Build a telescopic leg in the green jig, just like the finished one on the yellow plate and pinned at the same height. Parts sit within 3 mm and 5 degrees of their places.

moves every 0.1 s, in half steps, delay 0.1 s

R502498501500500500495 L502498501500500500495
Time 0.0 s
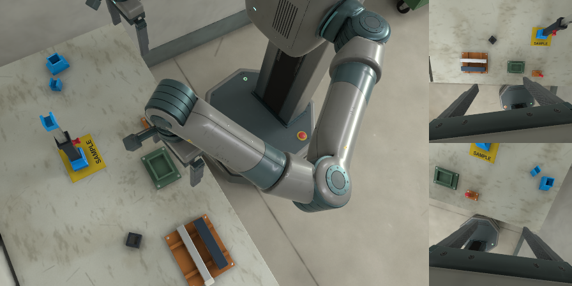C566 R453737435500600500436500577128e422706504 L491716331500600500436500577128e564685309

R493502502e501496508 L504504498500496500500
R480508504501500498486e499486523 L508510491500492500489e510500495
R455520509503500497500e500474543 L514524481503482500500e528494490
R431534512505500494485e501464557 L522538469506472500486e546486484
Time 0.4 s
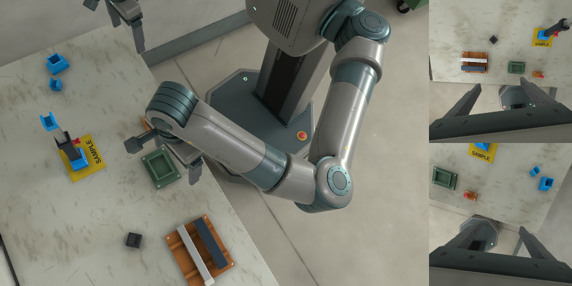C566 R450739435501600501436500576109e422704508 L492718330500600500432500573112e566684308

R409542514507500492500e504458559 L528548461506462500500e558482482
R395548515507500492484e503456548 L532554457506458500487e563482483
R388550514507502492500e504472532 L535558454506456500500e558494484
R385550517507502492488e502496513 L533556452506456500487
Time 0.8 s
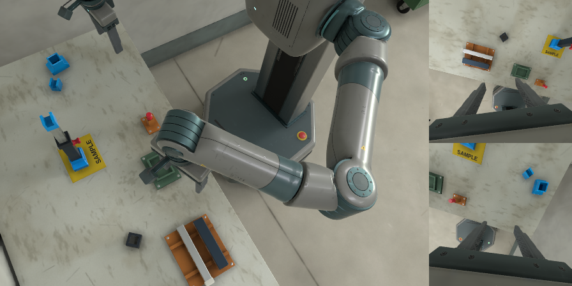C566 R432748438507600506436500577078e423697517 L497728322501600504416498554085e577681304

R385548517507500492500e500510497 L533556452506456500500
R385550517507500492500 L531560452506456500487
R386552518508500494500 L532562451506454500500
R389550518508500494500 L533560449506454500491
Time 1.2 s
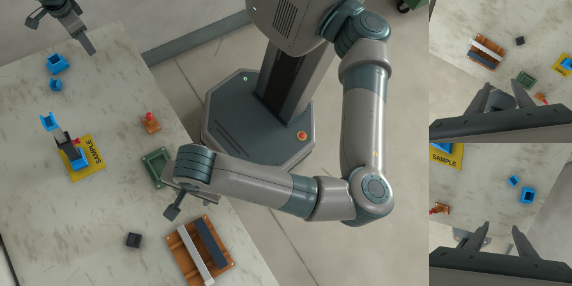C566 R413756441513599510436501577066e423698517 L501738314500600507405497532059e584685302

R389550518508500494500 L533558449506454500500
R389550518508500494500 L535558451506456500500
R402550513507500495500 L533556452506456500500
R421552509505500497500 L532558454506456500500
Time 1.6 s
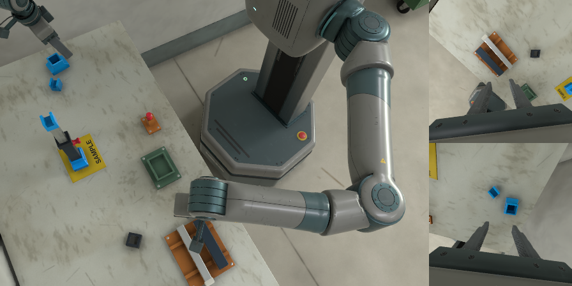C566 R390766444519597515436500577066e422702507 L508750304497599511400497500050e594693300

R449546504 L532558454506456500500
R476538500 L531558455506456500500
R493526499 L531556455506456500500e525522498
Re499506489 L528556455506456500500
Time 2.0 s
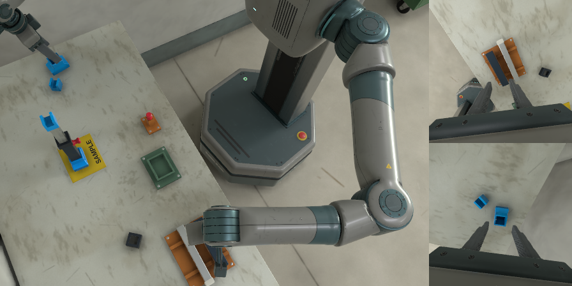C566 R384773445520597517436500577066e422705502 L512760296495599514403498476050e599697300

L527556460504460498500
R503496500 L522554466503466500500
R504498501500500500500 L517552478501478498500
L509540487500488500500
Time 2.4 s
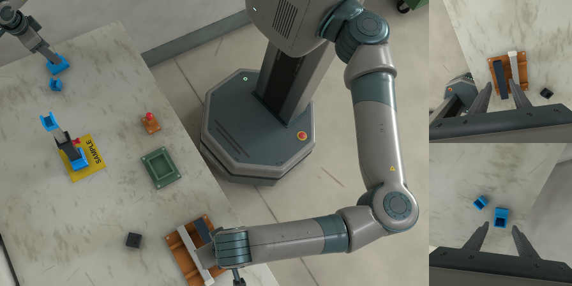C566 R384775444519597517436500577066e422705502 L517771289492599515412500452050e605701300

R502498501 L503526497
hold
hold
hold
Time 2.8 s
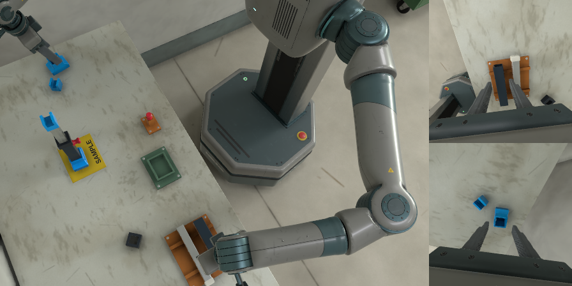C566 R384775444520597517436500577066e422705502 L517775288492599515413500450050e605703300

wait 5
L503498503
R503496503 L503496503
hold
hold
hold
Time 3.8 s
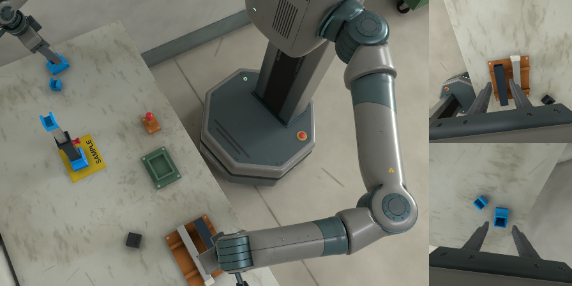C566 R384774445520597517436500577066e422705502 L517775288492599515413500450050e605703300

R502500501 L500500503
R503508500 L500512503
R503518500 L500524503
R503532500 L500538500502500501500
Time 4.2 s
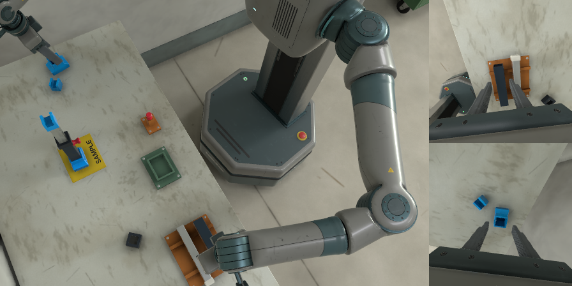C566 R384776444520597517436500577066e422706502 L517777288492599515413500450050e605704300

R502538501 L501544498
R502536501 L501540498
R502526501 L503530500
R502514501 L502516501
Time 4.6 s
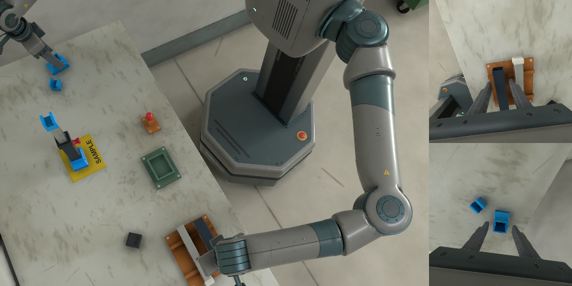C566 R384782444520597517436500577066e422709501 L517784288491598516413500450050e604707300

R502506501
hold
hold
R502498501500500500460 L502498501499500502460
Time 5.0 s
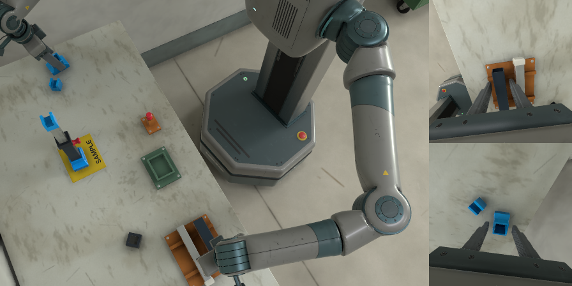C566 R384783444520597517436500577066e422709501 L517785288491598516413500450050e604708301

R502498501500500500460 L502498501499500502460
R502498501500500500460 L502500501500500500460
R503498500500500500490 L502500501500500500490
R503498500500500500490 L502500501500500500490
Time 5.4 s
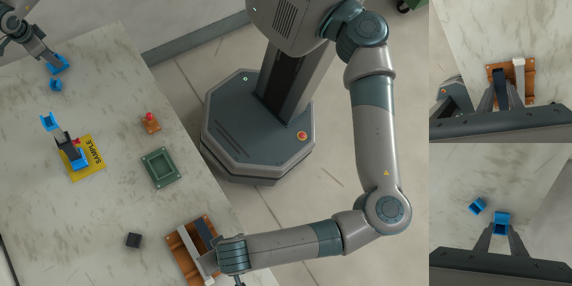C566 R384783444520597517436500577039e422709501 L517785288491598515413500450030e605708301

R503498500500500500490 L502500501500500500490
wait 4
R502482501 L502482501
R504464498500502500500 L500466503499502502500
R513434491500510500500 L496452505496508507500
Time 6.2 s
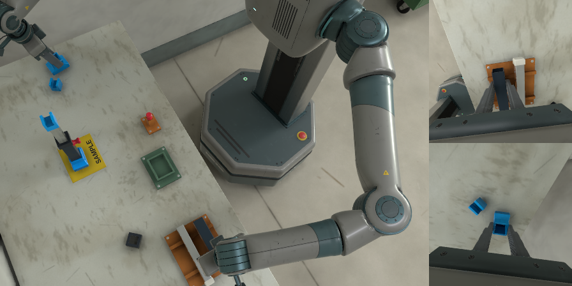C566 R384781444520597517436500577039e422708501 L517783288491598515413500451030e605707300

R525412480500522500500 L494450510493514515500
R539402465500532500500 L488460514490522521500
R549406453500540500500 L483472514486528525500
R561430439501544498500 L481482516485532527500
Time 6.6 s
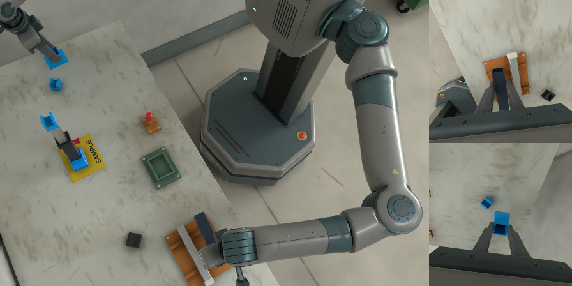C566 R390765438522597513451499587039e421702502 L515776290482598510408487462030e610705300

R570458428501546498500 L480484517484532528500e537500503
R582484420500546497500 L480484517485532529500e539500504
R590498417498546499500 L481484518485534529500
R595506415498546499500 L483482520485534529500
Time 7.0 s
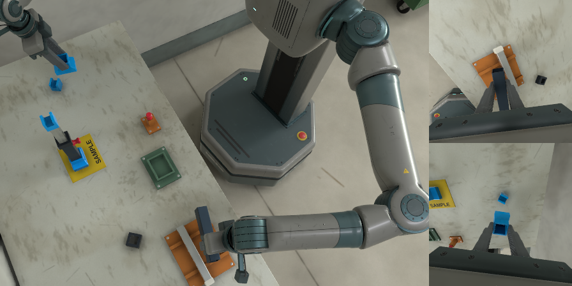C566 R401760426525597508474499597039e421701499 L511775292468595506407470481030e616705301

R596510411498546499500 L483480520485532529500
R596512411498546499500 L482482521485532529500
R597514412498546499500 L481482518484532528500
R597512412498546499500 L480482520484532528500
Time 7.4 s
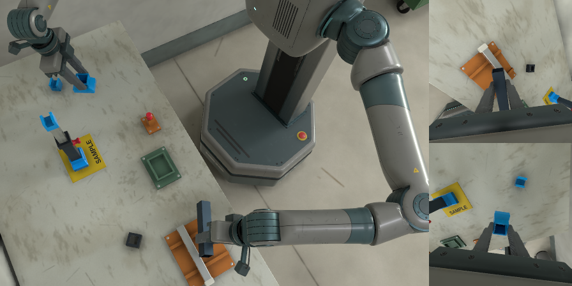C566 R420763408526597499507499600039e422705491 L507772296451587505413451507030e625707302

R594510410499546502500 L483480520484532528500
R593510408499546502500e509510441 L483480520485532529500
R593512411498546499500 L483480520485532529500
R590512414498546499500 L484482521485532529500
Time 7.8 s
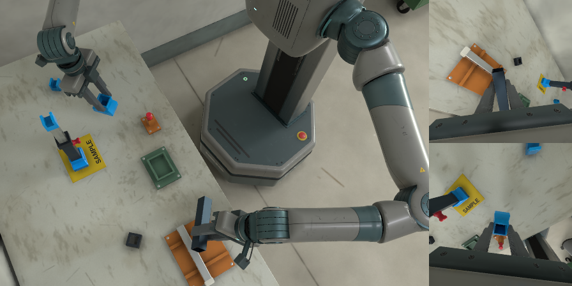C566 R437765391524597492535499594039e423707481 L504769299438578508427438529030e631709304

R590510417498546499500 L482480524484532528500
R592512415498546499500 L485480524484532528500e512508505
R592510415497546500500 L483480525482532530500
R590510414499546502500 L485480524482532530500
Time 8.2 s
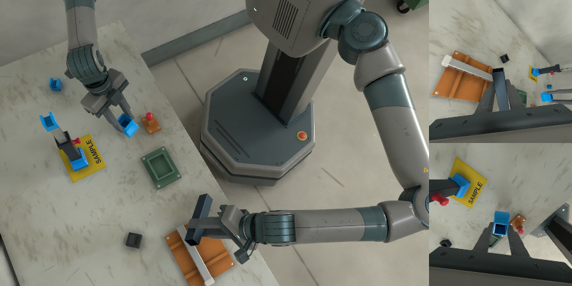C566 R453768375521597486560499580039e426709469 L501766303427567515447431549030e634711305

R589508413499546502500 L485480527484532528500
R585510415498544499500 L483478525484532528500
R579512421498542499500 L485480527485534529500
R568516437498534499500 L483478525485534529500
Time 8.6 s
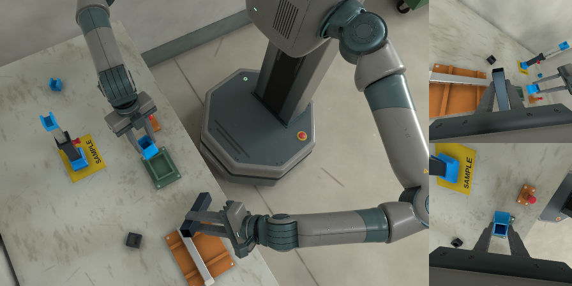C566 R469770359516597481580499560039e433711453 L498763307420555524471429564030e635715306

R553520454499526502500 L485480527484532528500
R531524474 L486478528482532530500
R515526489497506500500 L488478529482532530500
R504518498498502499500 L486478528484532528500
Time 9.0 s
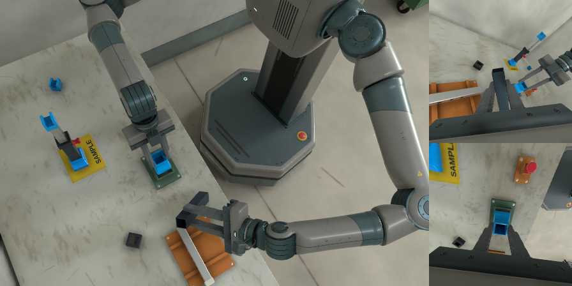C566 R476774352513597479586500550039e437713446 L495760311417543536498434575030e634722307

L486480528484532528500
L489482528484532528500
L492484528485532529500
L491482526484532531500e459538504
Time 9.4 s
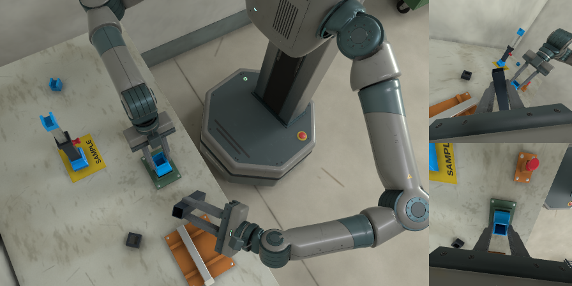C566 R476776352513597478587499550039e437714446 L493757316419533549525443579030e629730308

L491482526482532530500
L491482526484532528500
L491482526484532528500
L491482526484532528500
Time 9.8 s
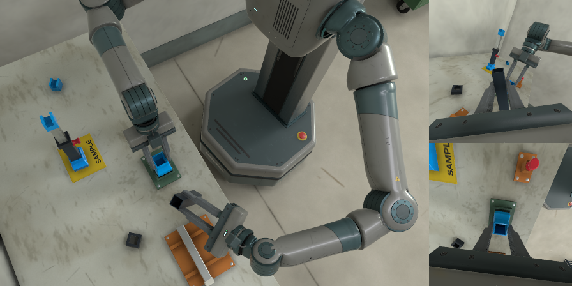C566 R476776352513597478587499550039e437714446 L492754320426524562550458576030e621736309

L491484526484532528500
L492482528484532528500
L492482528484532528500
L493482526484532528500
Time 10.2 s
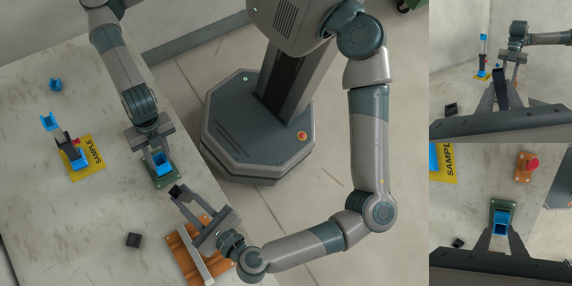C566 R476776352513597478587499550039e437714446 L490752324436519574570477567030e611740310

L495484524484532528500
L494486522486528525500
L496488520487524521500
L497490516491518516500
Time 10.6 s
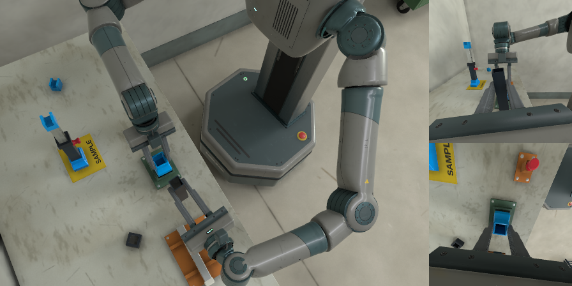C566 R476776352513597478587499550039e437714446 L489750328447517583584495554030e601741311

L498492511494512510500
hold
hold
hold
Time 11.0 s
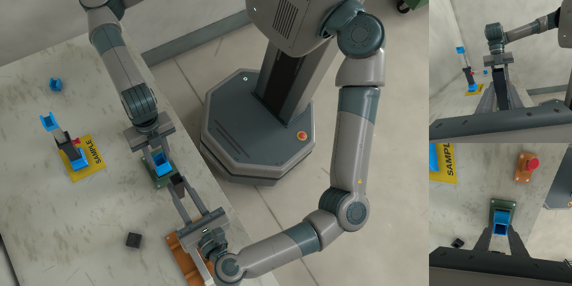C566 R476776352513597478587499550039e437714446 L489749329451517586587500550030e597741311

hold
hold
R499498504
L500496506
hold
hold
L500496503
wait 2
R500500503
R499504504499500502500
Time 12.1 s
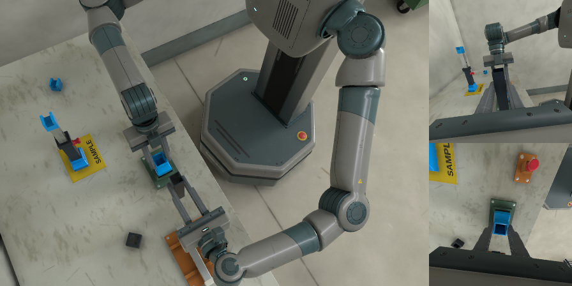C566 R476776352513597478587499550039e437714446 L489749329451517586587500550030e598742311

R499508504
R499510504
R500510503
R500510503
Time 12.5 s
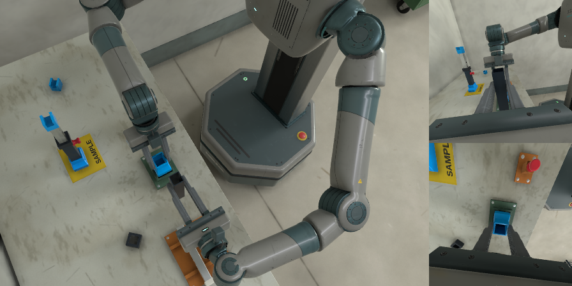C566 R476778352513597478587500550039e437715447 L489749329451517586587500550030e598742311

R500508503
R500508503
R500510506
R502510504
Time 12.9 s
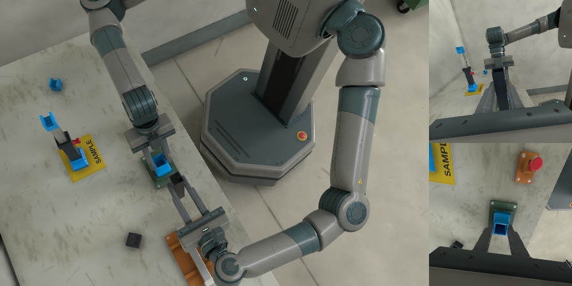C566 R476780352513597478587500550039e437717447 L489749329451517586587500550030e598742311

R502510504
R500508503
R499506504
hold
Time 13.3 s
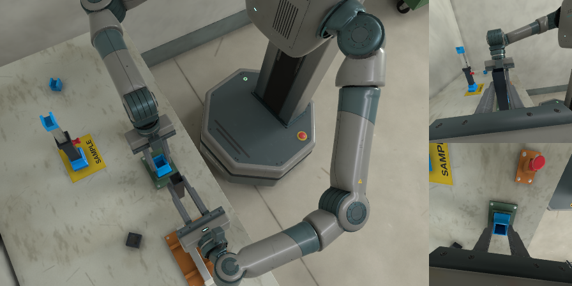C566 R476781352513597478587500550039e437717447 L489749329451517586587500550030e597742311

hold
R500498503500500500500
hold
hold
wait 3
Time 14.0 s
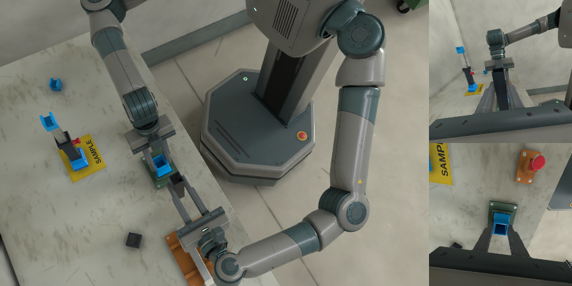C566 R476781352513597478587500550039e437717447 L489749329451517586587500550030e597742311

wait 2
R500498503500500500527
R500502503
R500504503
hold
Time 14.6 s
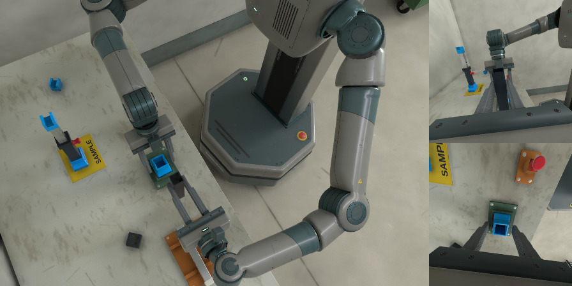C566 R476782352513597478587500550066e437718447 L489749329451517586587500550030e597742311

hold
R500498506
R499494507 L499496507
R491486519 L493494518
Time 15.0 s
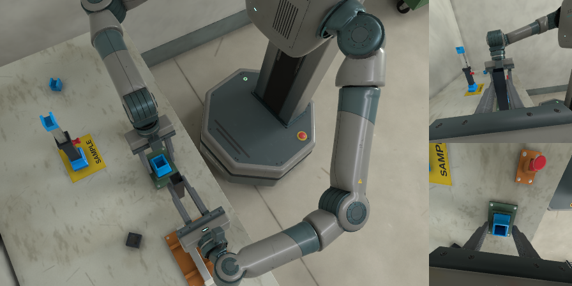C566 R476782353513597478587500550066e437718448 L489749329451517586587500550030e598742311

R482476530 L483492535
R472468547 L468488562
R470462559498500499496 L455484585
R473462561492494493500 L450482597e471512509
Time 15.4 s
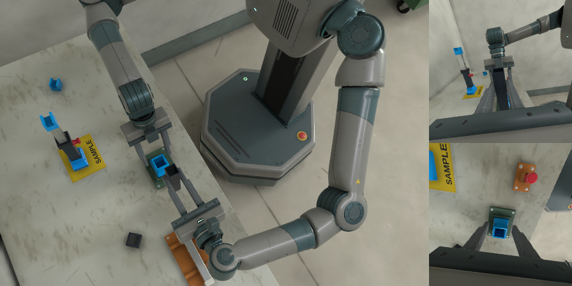C566 R472778358513597478587500550066e434716452 L485748336451517586587500550030e597743311

R480464557486488485494 L449482596
R487470552479480479500 L458490580499500502500
R493472547475478473494 L467502559
R498476546472476471500 L481516534
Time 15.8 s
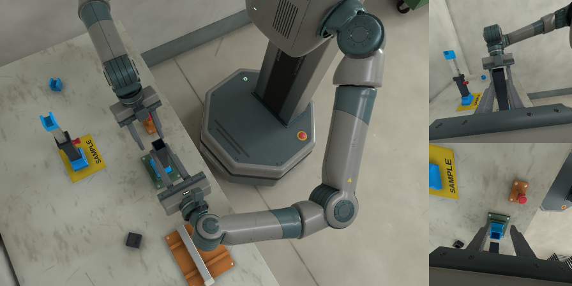C566 R469772368524592470582497557050e428716467 L476746352451517586587500549030e592745313

R500476545472474471495 L491520516500500500500
R499478544471474472500 L499514504
R500476543471474472500 L500504503
R499476544472476471500
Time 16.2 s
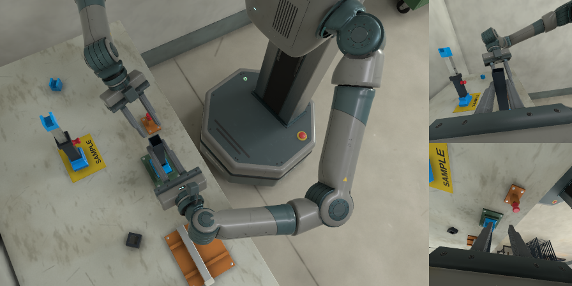C566 R468768377547578459570496572045e426725488 L474750355451517586587500549030e590748315

R499476547472476471500
R498476546472476471500
R498478546474476472503
R499486541476478476500
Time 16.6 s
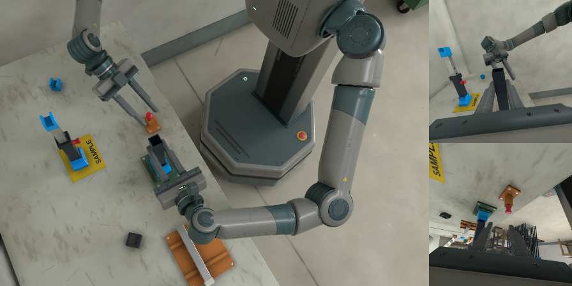C566 R468764385566561456557497582048e428733499 L474750355451517586587500549030e590748315

R501498535480482480496
R503512521488488487500
R501522511
hold
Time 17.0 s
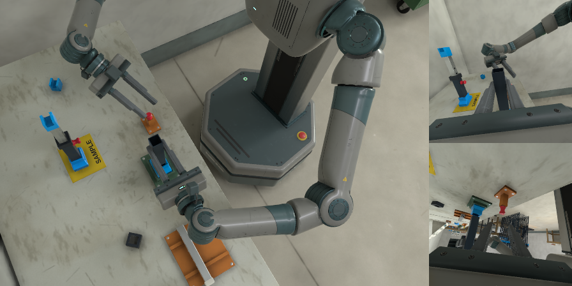C566 R468765389575550457550500587044e430738503 L474750355451518586587500549030e590748315

R502508501
hold
hold
hold
hold
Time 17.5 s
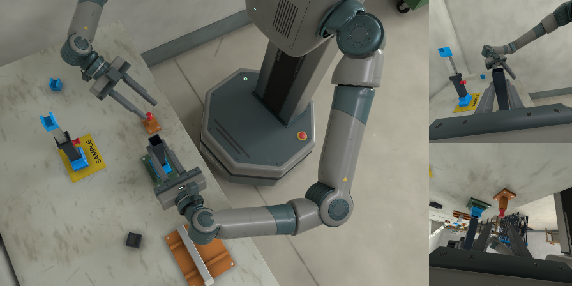C566 R468766389575550457550500587044e431739503 L474750355451517586587500549030e590748315

hold
hold
hold
R503498500 L503498500
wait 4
L502500501
L503504503
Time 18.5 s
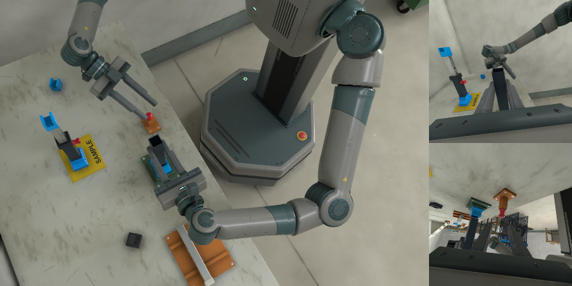C566 R468766389575550457550500587044e431739503 L474750355451517586587500549030e590748315

L502508504501500498500
L500510503
L500512503
L502512501
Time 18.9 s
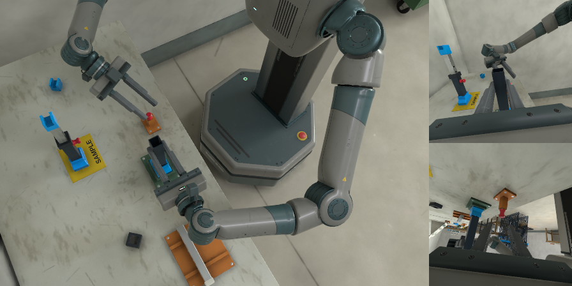C566 R468766389575550457550500587044e431739503 L474752355452517586587500549030e590749316

L503512500
L502516501
R500498500 L502512501
L503508503e496498499
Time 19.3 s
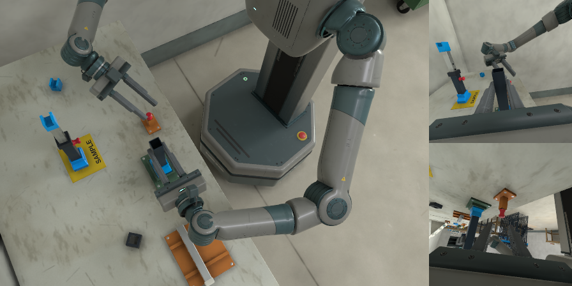C566 R468766389575550457550500587044e431739503 L474755355451517586587500549030e590750316

L503508503
L503508503
L502510501
L502510501
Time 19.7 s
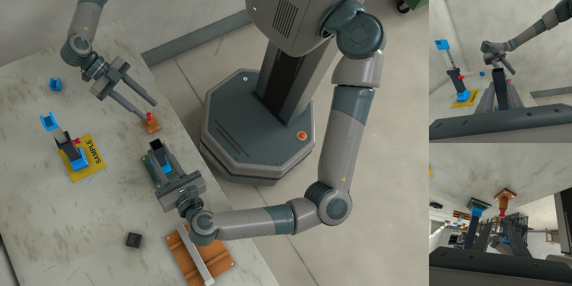C566 R467766389575550457550500587044e431739503 L474757355451517586587500549030e590750316

L502510501
L502510501
L502510501
L502510501
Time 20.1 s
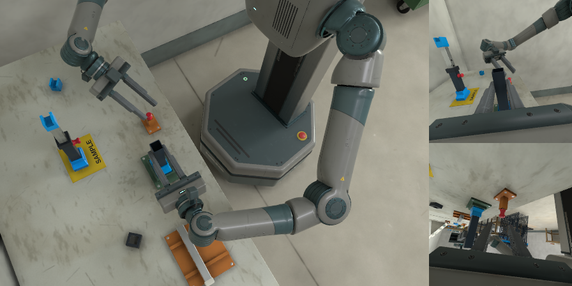C566 R468766389575550457550500587044e431739503 L474759355451517586587500549030e590751317

L502512501
L502512501
L502512501
L500512503498500499500
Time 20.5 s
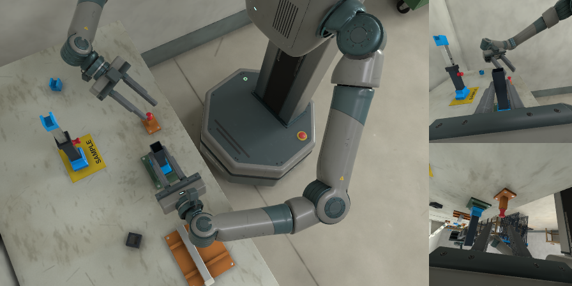C566 R468766389575550457550500587044e431739502 L474760355451517586587500549030e590752318

L500508503
L502502501
L502498501
L502492501
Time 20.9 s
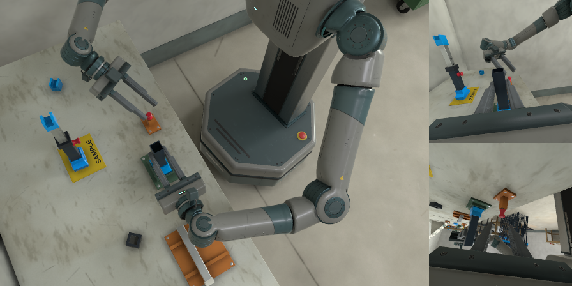C566 R467766389575550457550500587044e431739502 L474760355451517586587500549030e590752318

L502488501
hold
hold
hold
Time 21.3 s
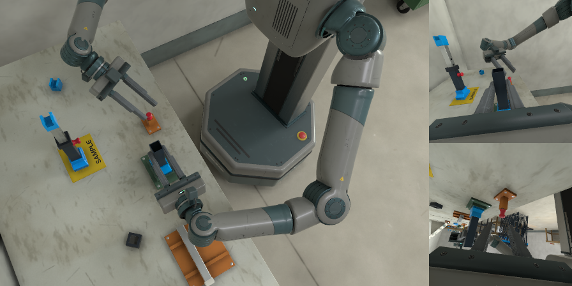C566 R468766389575550457550500587044e431739503 L474759355452518586587499549030e590751317

hold
R503508503 L502502501
R504520501 L502506501
R504534501
R503540503 L502500501499500502520
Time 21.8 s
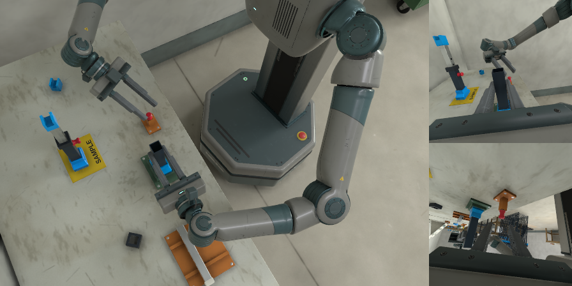C566 R468769389575550457550500587044e431740503 L474760355451518586587499549030e590752317

R503536503
R502528504
R502516501 L503498500
R499506502500500500460 L504496498
